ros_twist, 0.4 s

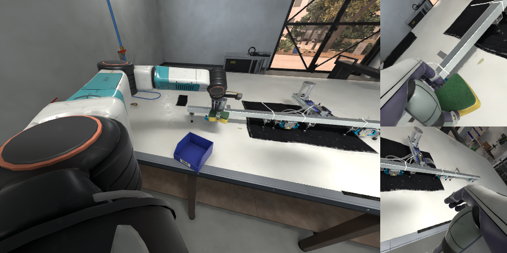R 623 9 347, 0 0 -100, 100 0 0, 93, tips 15 -10 122, 21 103 119, 4 105 123, -13 105 119, -28 101 98. L 510 456 153, 0 1 -100, -83 -56 0, 44, tips 16 -14 123, 21 -73 124, 4 -72 123, -13 -68 120, -28 -67 107. Camera 97 73 500, 41 67 -62, 85 -53 0

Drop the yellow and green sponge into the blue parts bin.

right_twist: {linear: {x: 0.000, y: 0.000, z: 0.000}, angular: {x: 0.00, y: 0.00, z: 0.00}}
right_gripper: {position: 0.093}
right_thumb: {thumb_x: 0.000, thumb_y: 0.000, thumb_z: 0.000}
right_index: {index_x: 0.000, index_y: 0.000, index_z: 0.000}
right_middle: {middle_x: 0.000, middle_y: 0.000, middle_z: 0.000}
right_ring: {ring_x: 0.000, ring_y: 0.000, ring_z: 0.000}
right_little: {little_x: 0.000, little_y: 0.000, little_z: 0.000}
left_twist: {linear: {x: -0.125, y: -0.012, z: -0.032}, angular: {x: -0.01, y: 0.00, z: -0.17}}
left_gripper: {position: 0.029}
left_thumb: {thumb_x: 0.000, thumb_y: 0.000, thumb_z: 0.000}
left_index: {index_x: 0.000, index_y: 0.000, index_z: 0.000}
left_middle: {middle_x: 0.000, middle_y: 0.000, middle_z: 0.000}
left_ring: {ring_x: 0.000, ring_y: 0.000, ring_z: 0.000}
left_little: {little_x: 0.000, little_y: 0.000, little_z: 0.000}
